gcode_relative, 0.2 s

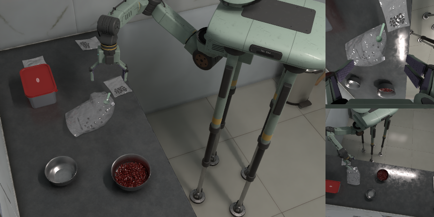R 558 338 166, -4 21 -98, -84 -54 -9, 120. Camera -44 1352 1325, 22 -62 -75, -93 -38 4

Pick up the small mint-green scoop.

G91 G1 X15.8 Y-24.7 Z1.7 A-3.0 B1.0 C-8.3 S120.0
